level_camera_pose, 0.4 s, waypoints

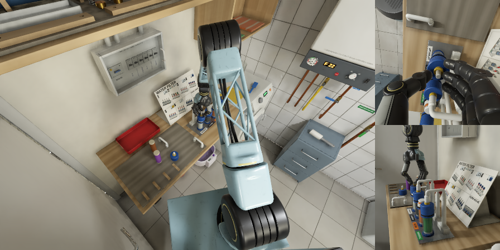R 105 856 793, 1 100 0, -80 1 59, 22, tips 0 -24 176, 30 21 178, 0 21 178, -30 22 178. Camera 1045, 0 78 62, 100 0 0
R526714448501600500420501559022t500500500i500500500m500500500r500500500

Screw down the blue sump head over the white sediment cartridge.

R526714449500600500403500476022t500499500i500499500
